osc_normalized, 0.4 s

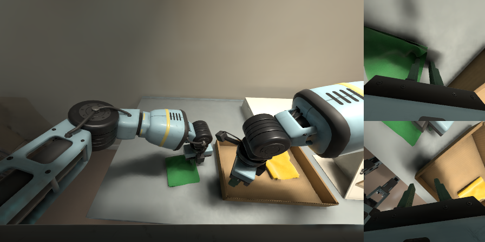R 329 -173 153, 0 0 -100, 86 -50 0, 50. L 444 -65 15, 0 0 -100, 19 -98 -1, 24. Base. Head 0 46. Camera 161 0 577, 70 0 -72, 0 -100 0

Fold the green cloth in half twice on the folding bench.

[0.000, 0.000, 0.000, 0.000, 0.000, 0.000, 0.09, -0.008, 0.018, 0.075, 0.003, 0.003, 0.001, 0.51, 0.000, 0.000, 0.000, 0.000, 0.000]
